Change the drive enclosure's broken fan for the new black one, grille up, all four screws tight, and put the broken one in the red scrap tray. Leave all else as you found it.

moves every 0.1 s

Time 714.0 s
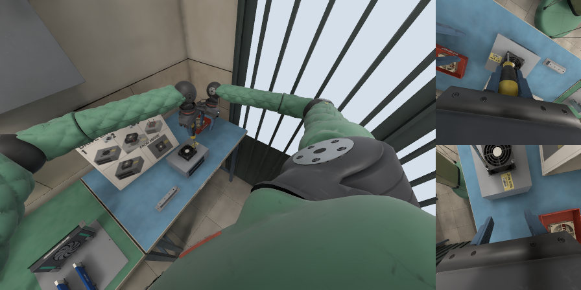C550 R484655412474590465419499558066e612600379 L470633379501600499460499408029e371576301 E462550

L500505498500520500500
L500505498500520500500
L500505498500520500500
L498505498500520499500
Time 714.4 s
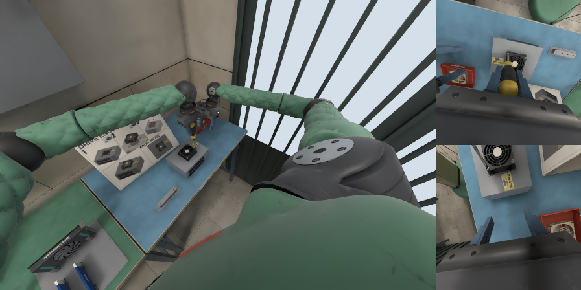C550 R484655412474590465419499558066e612600379 L470633379500600498436499423029e371575301 E462550

L498505498500521499500
L500505498500518500500
L500505499500512500500
L500505499500509500500
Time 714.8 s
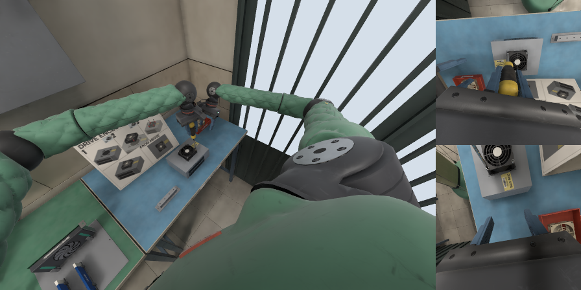C550 R484655412474590465419499558066e612600379 L470633379500600498420499440029e371574301 E462550

L500504497501508500500
L500505497501507500500
L498505499500507499500
L498504498500507499500
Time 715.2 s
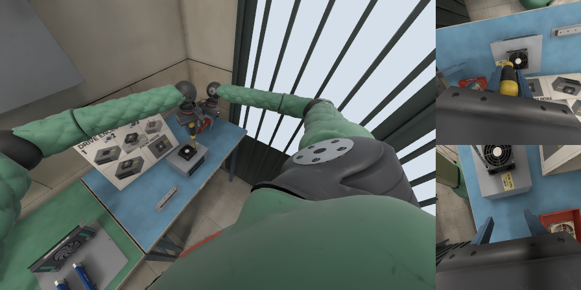C550 R484655412474590465419499558066e612600379 L469633379500600498415499448029e371573301 E462550

L500505497501507500500
L500505497501507500500
L500505499500508500500
L500505498500508500500
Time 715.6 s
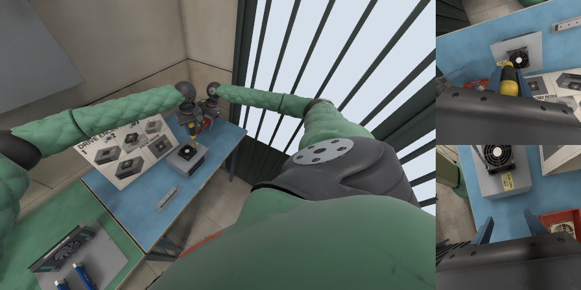C550 R484654412474590465419499558066e612600379 L470633379500600498410499456029e370573301 E462550

L500505499500507500500
L498505499500507499500
L498505499500507499500
L500505497501507500500
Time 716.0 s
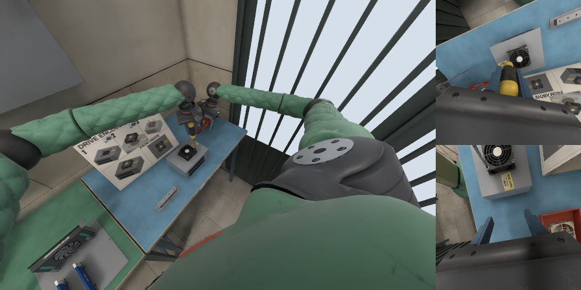C550 R484655412474590465419499558066e612600379 L469633379501600497406500465029e370573301 E462550

L500505497501508500500
L500505499500508500500
L500505499500507500500
L500505497501507500500
